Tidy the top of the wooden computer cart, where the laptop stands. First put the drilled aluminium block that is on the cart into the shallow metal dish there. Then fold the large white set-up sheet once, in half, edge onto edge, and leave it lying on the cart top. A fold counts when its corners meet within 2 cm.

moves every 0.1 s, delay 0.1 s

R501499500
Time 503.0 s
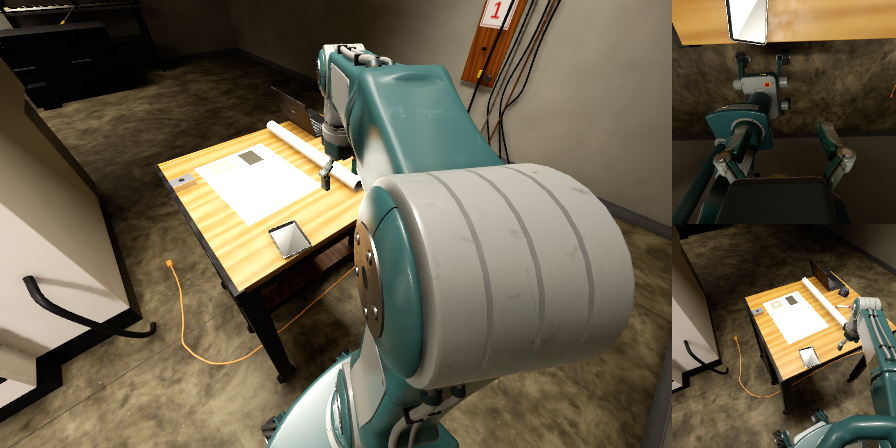C546 R506581358501600501575499566070 E458546

B500502498
B499508493
B498517485
R498498497 B498527477
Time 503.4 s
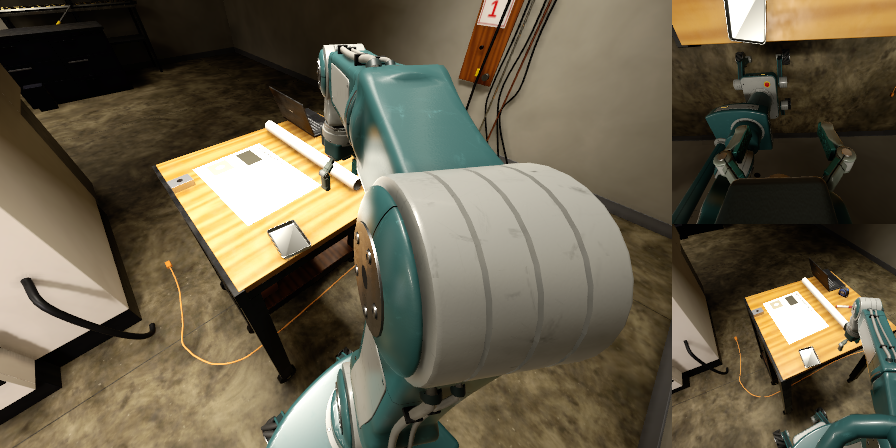C546 R506581358500600501575499566070 E458546

B498535471
B498542464
B497548458
B497554452
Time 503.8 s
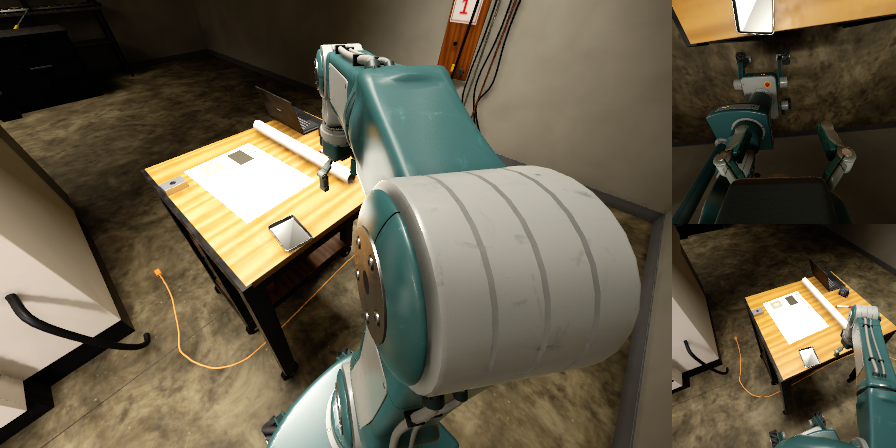C546 R505581357500600501575499566070 E458546

B497558448
B497563444
B497567440
B498570438
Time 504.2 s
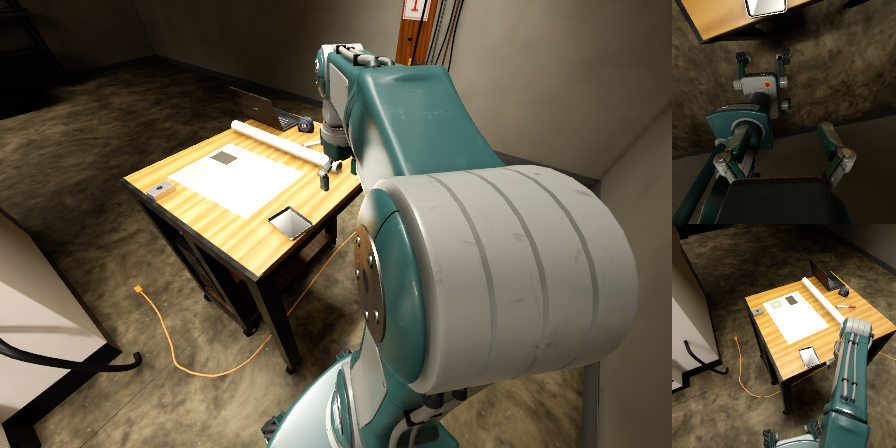C546 R505581358500600501575499566070 E458546

B498571437
B497571437
B497570437
B497569438
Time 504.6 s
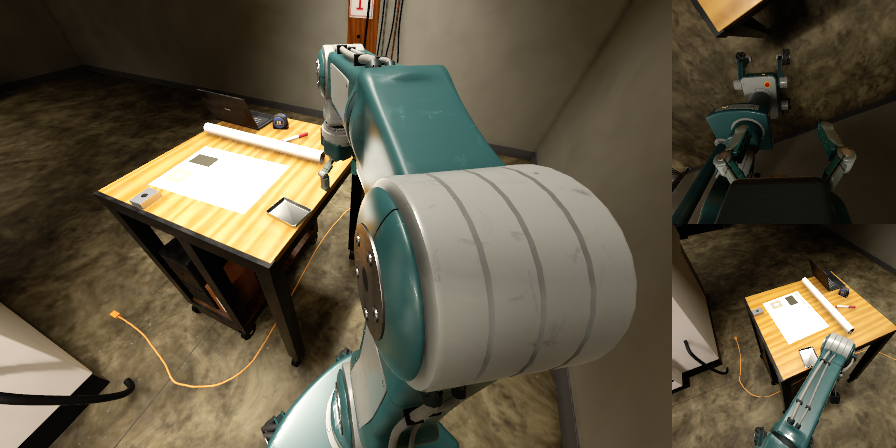C546 R506581358500600501575499566070 E458546

B498567441
B497563445
B497558448
B497552454
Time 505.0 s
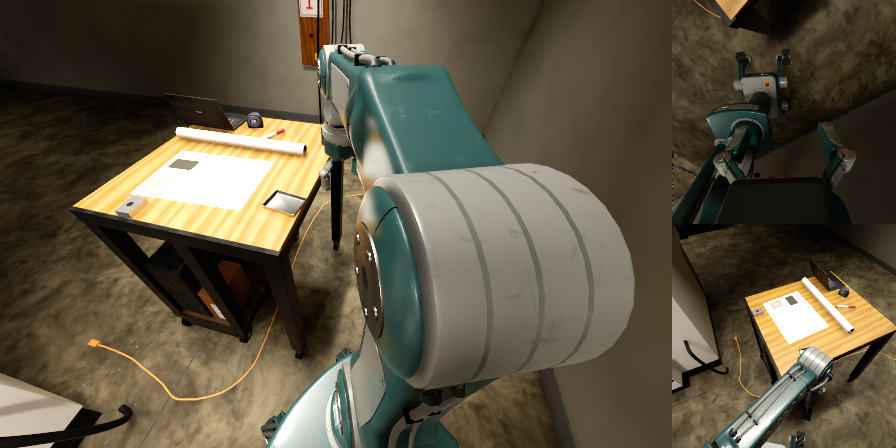C546 R506581358501600501575499566070 E458546

B498546460
B498539465
B498531472
B498523479
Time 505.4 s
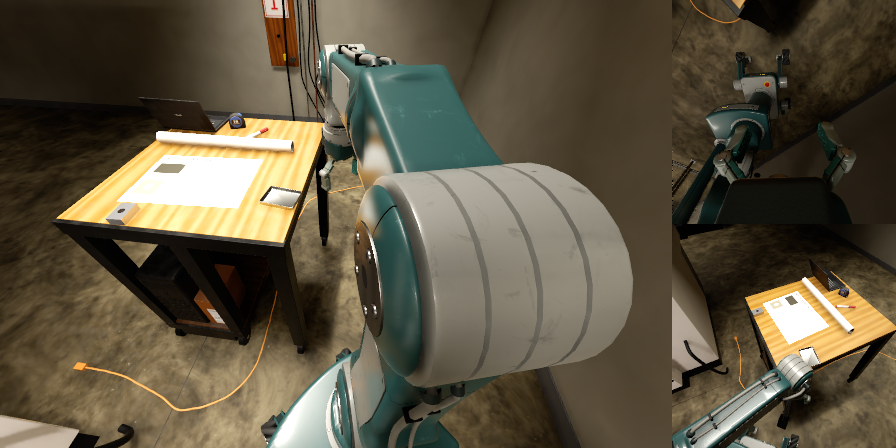C546 R507581359501600501575499566070 E458546

B499515487
B499506494
B501504496
B504509491
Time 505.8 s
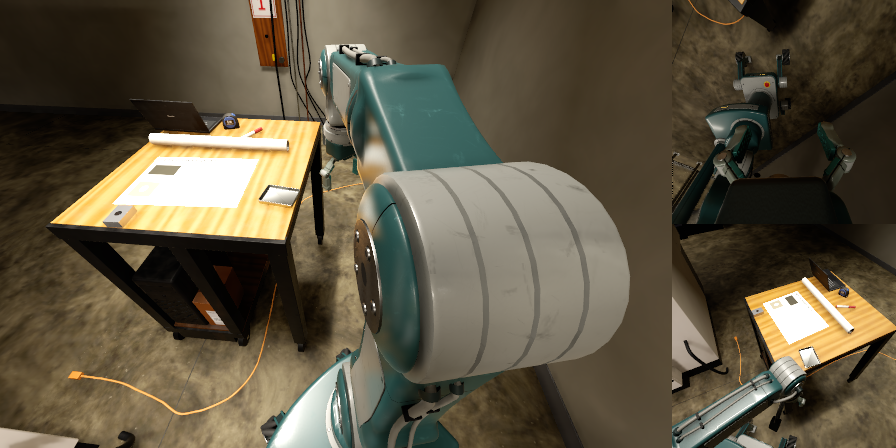C546 R507581359500600501575499566070 E458546

B508518483
B512526476
B516534469
B519540462
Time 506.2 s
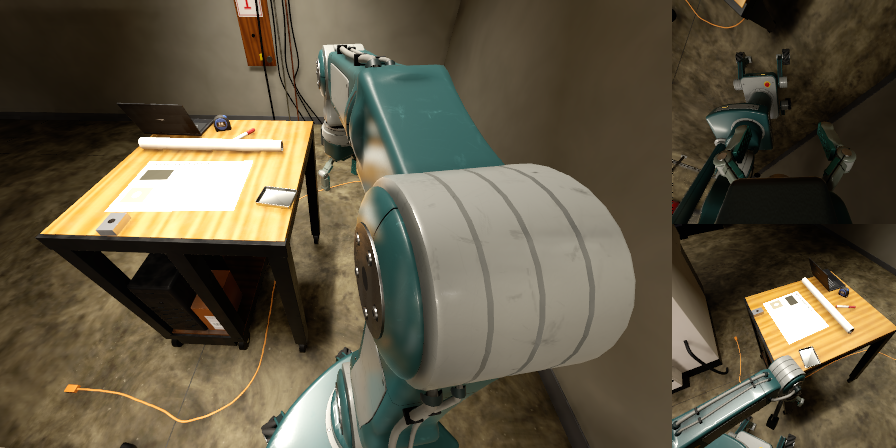C546 R505581358500600501575499566070 E458546

B522545455
B525548450
B527552446
B529556443
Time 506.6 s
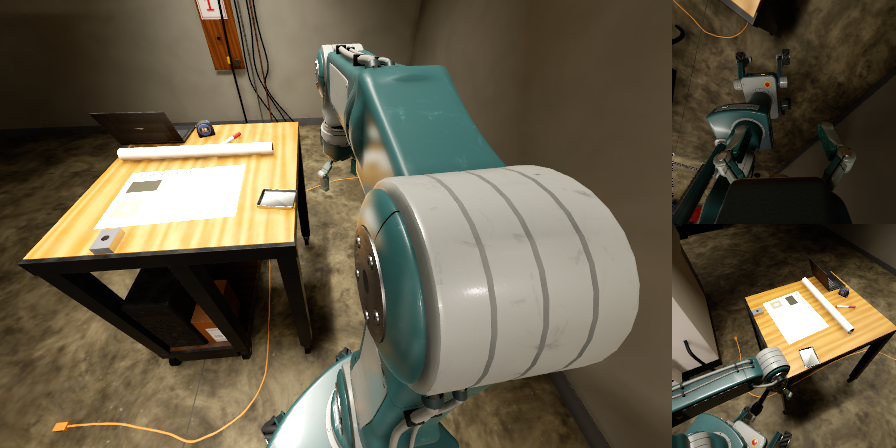C546 R505581358500600501575499566070 E458546

B531560439
B532562437
B533564435
B533564435
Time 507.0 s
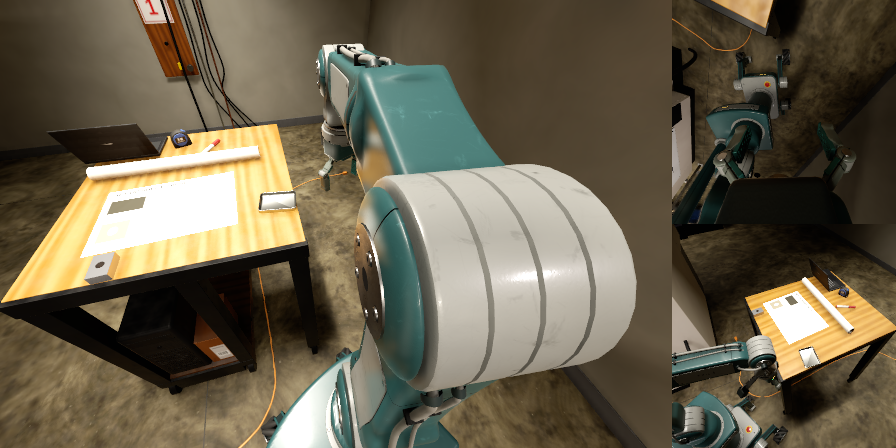C546 R506581358500600501575499566070 E458546

B533564436
B532562437
B531559440
B529556444
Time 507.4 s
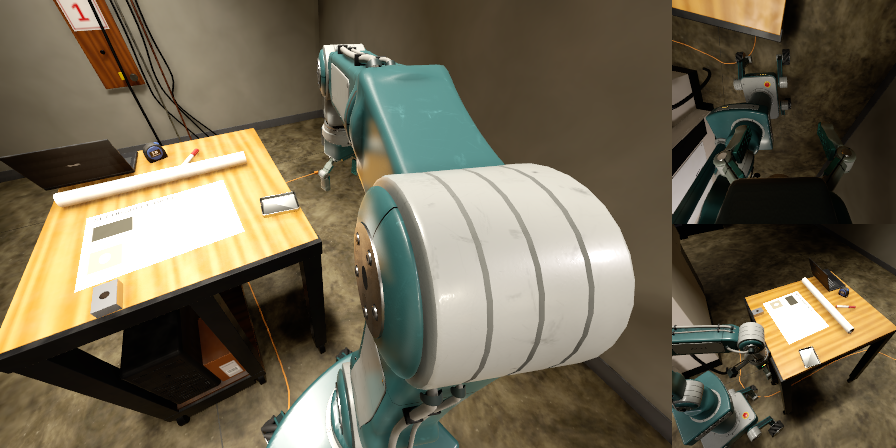C546 R506581358501600501575499566070 E458546

B527552448
B523547452
B520541458
B517535464
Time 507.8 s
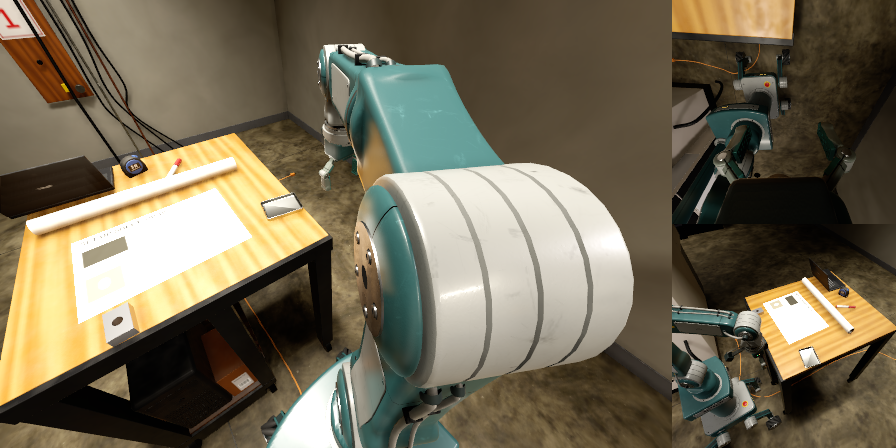C546 R506581358501600501575499566070 E458546

B514529471
B511522478
B507515485
B503507493
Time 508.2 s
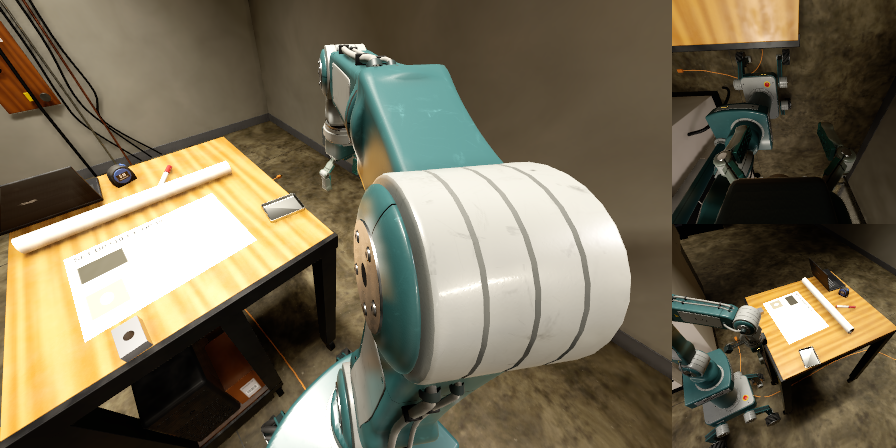C546 R507581359501600501575499566070 E458546

hold
hold
hold
hold
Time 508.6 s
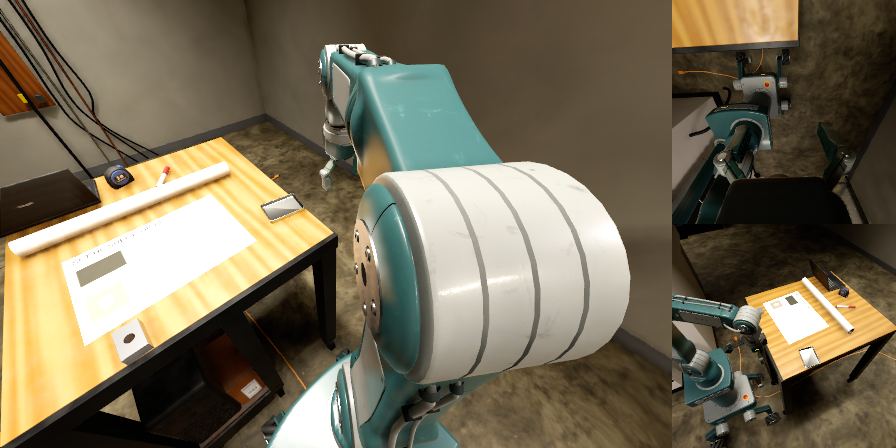C546 R506581358501600501575499566070 E458546

hold
E512498
R501499500 E538494
E572488
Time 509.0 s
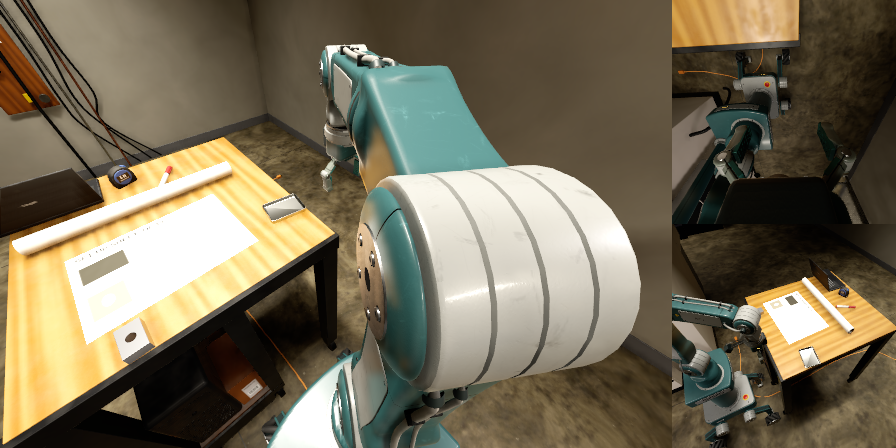C545 R512581358501600501578499562070 E461545

E602483
E617480
E614480
E593484
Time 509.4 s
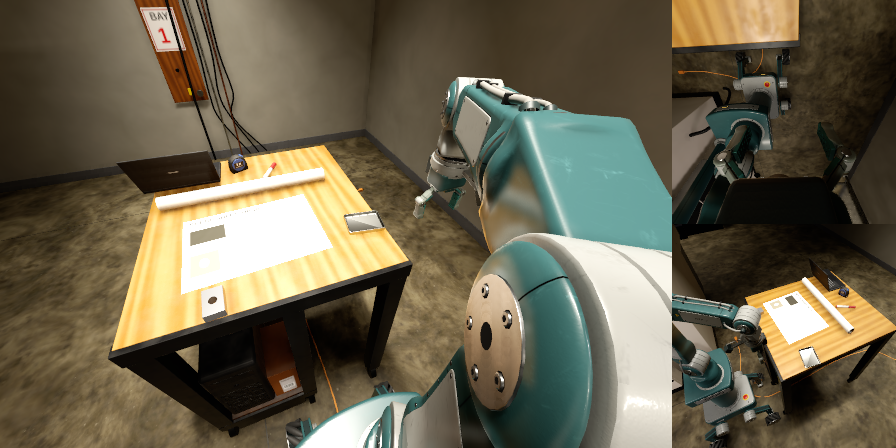C541 R567583340501600501598499522070 E487541

E559490
hold
hold
hold
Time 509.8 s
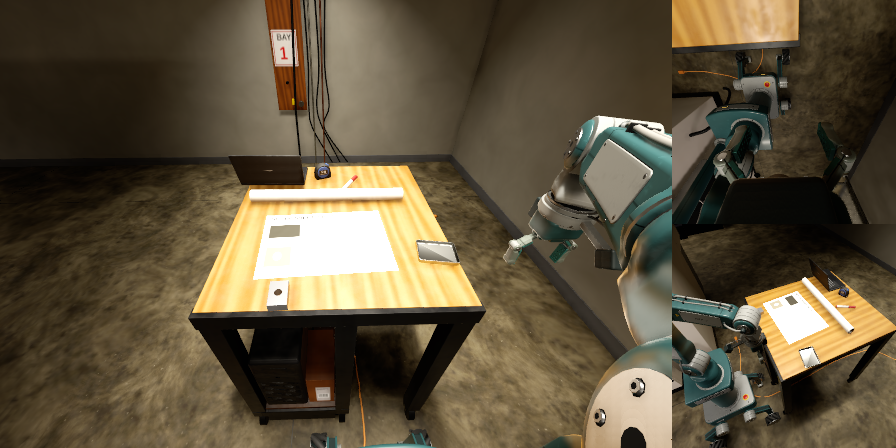C539 R589584324501600500600499501070 E499539

hold
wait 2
R489502501
R476507504
R462511506500499500500
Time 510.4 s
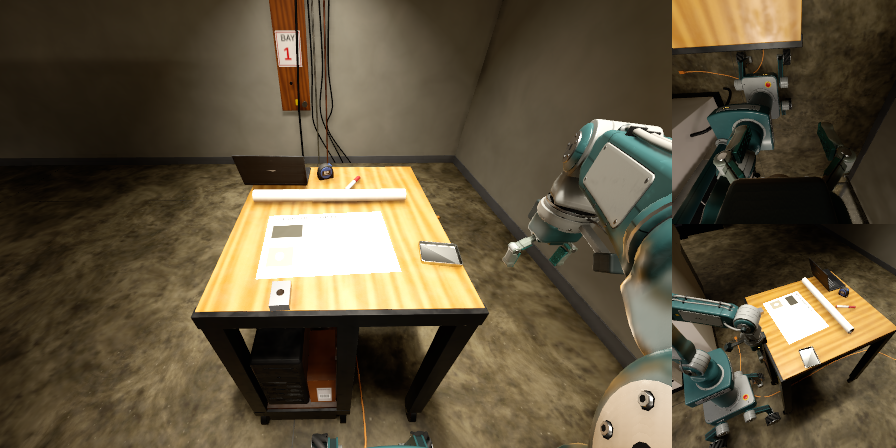C539 R582586325501600500600499501070 E499539

R454513507
R450515508
R448516508
R448516508500499501500
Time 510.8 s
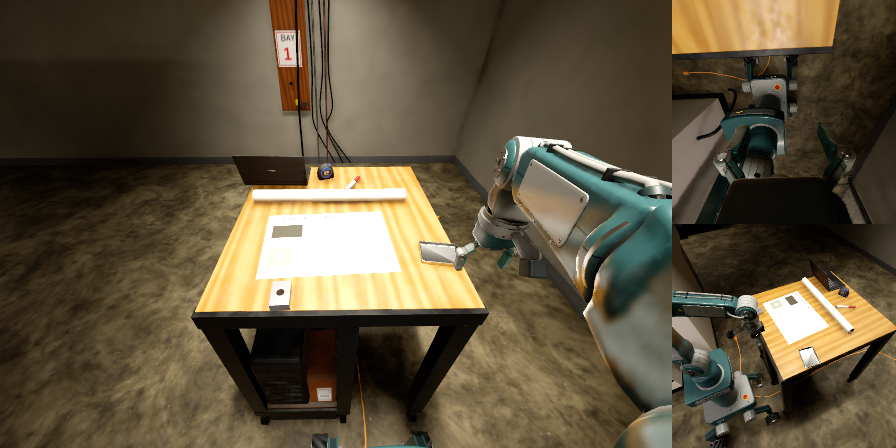C539 R560593329502600500600498502070 E499539

R448516508
R448517509500499501500
R448517509
R447517509
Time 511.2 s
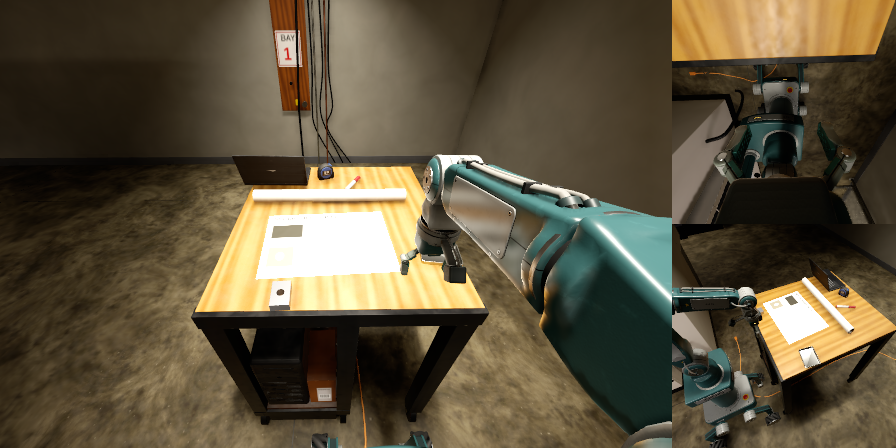C539 R540600333501600500600499503070 E499539

R447516508500499501500
R448516508
R448516509
R447516509
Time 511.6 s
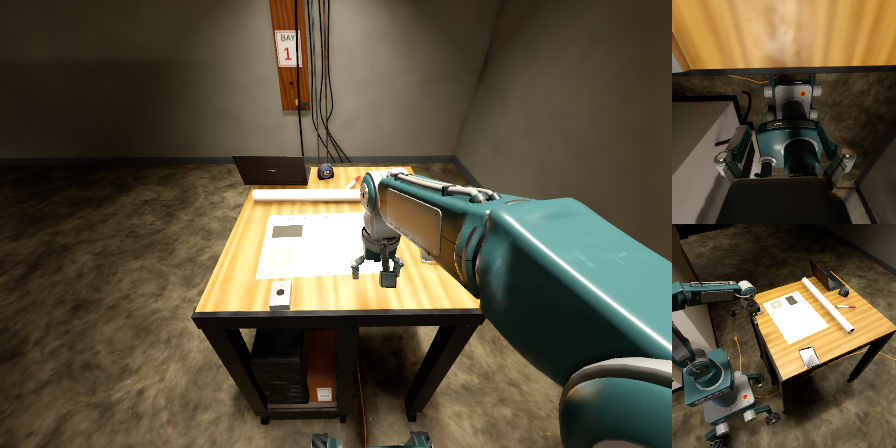C539 R518607337501600500600499504070 E499539

R448516509500499501500
R449516509
R447517509
R447517510500499501500
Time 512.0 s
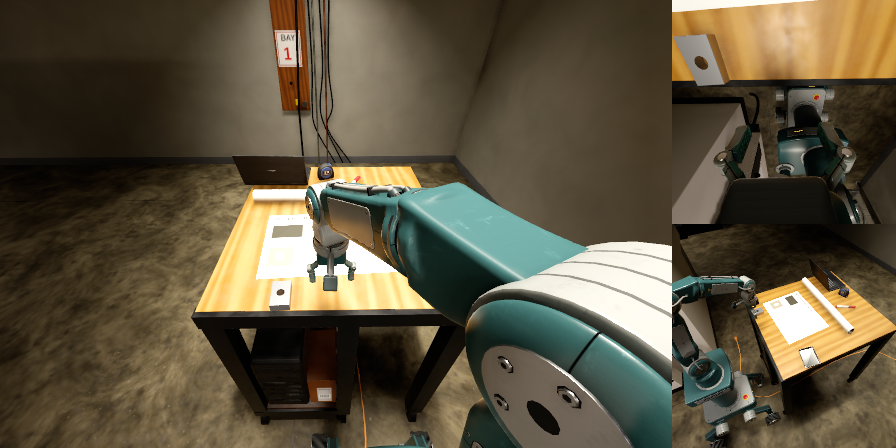C539 R495615341501600500600499505070 E499539

R448516509
R452515509
R456513508
R466510506501499501500
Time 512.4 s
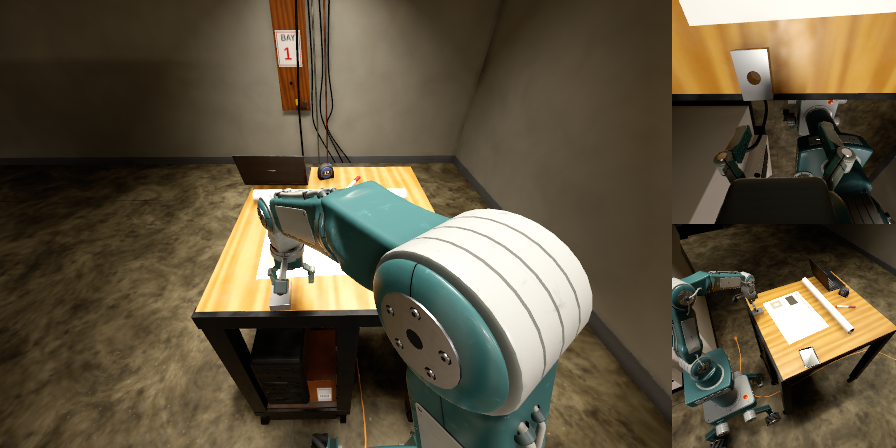C539 R472622345501600499600499506070 E499539

R477507504
R490503502500500501500
hold
R501498499
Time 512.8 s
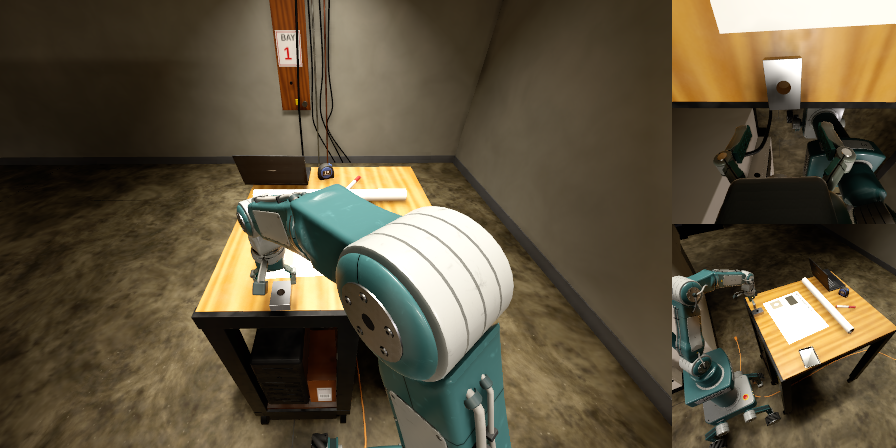C539 R468624346500600500600500507070 E499539

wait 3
R502498499
R503497499
hold
hold
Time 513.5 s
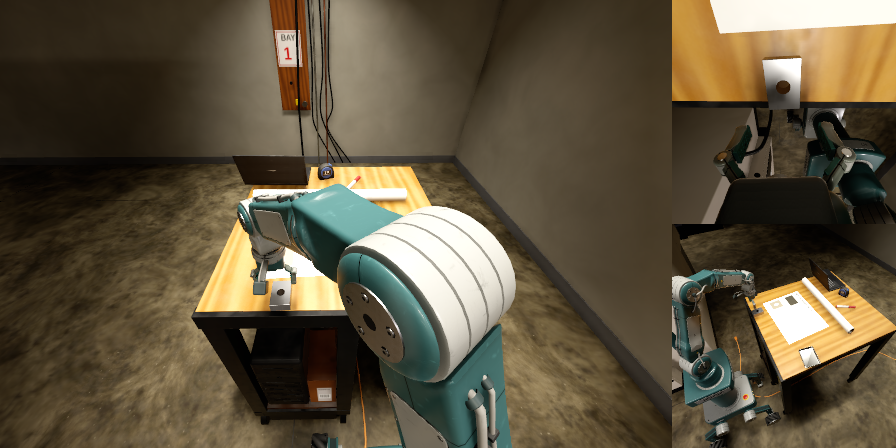C539 R468624346500600500600500507070 E499539

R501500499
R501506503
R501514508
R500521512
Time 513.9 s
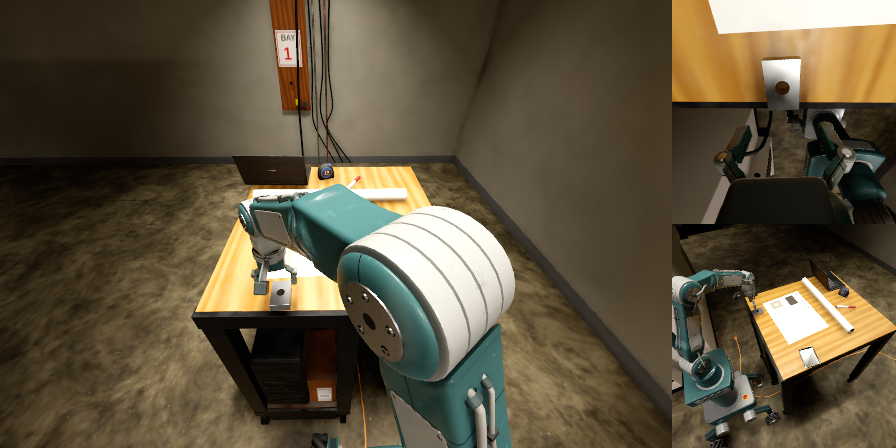C539 R468626347500600500600500507070 E499539

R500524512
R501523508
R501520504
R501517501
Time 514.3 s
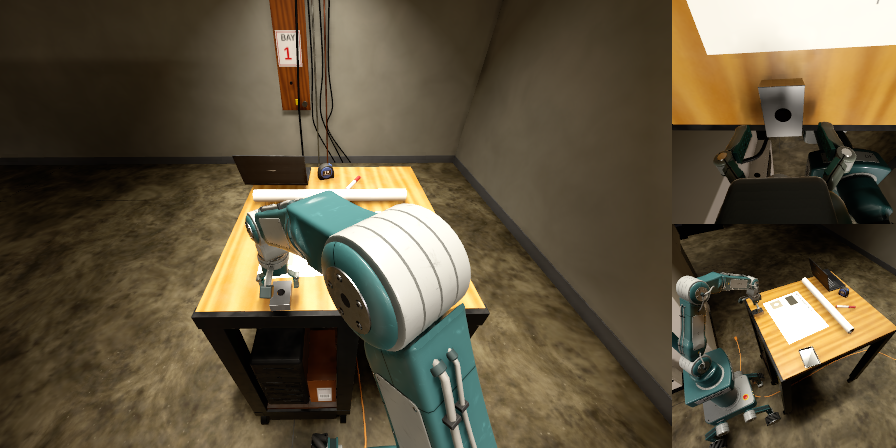C539 R468636352500600499600500507070 E499539

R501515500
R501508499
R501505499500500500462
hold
